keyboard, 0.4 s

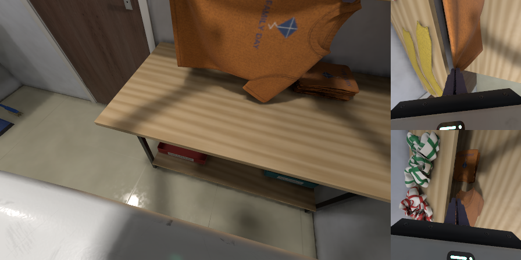R 357 127 474, 18 78 59, -22 62 -75, 3. L -67 128 598, 0 78 63, -23 61 -76, 3. Base. Head 14 54. Camera 1289, 0 81 58, 100 0 0

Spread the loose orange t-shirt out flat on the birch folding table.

R> a4 f7 s19 x3 L> a5 f7 s18 x3
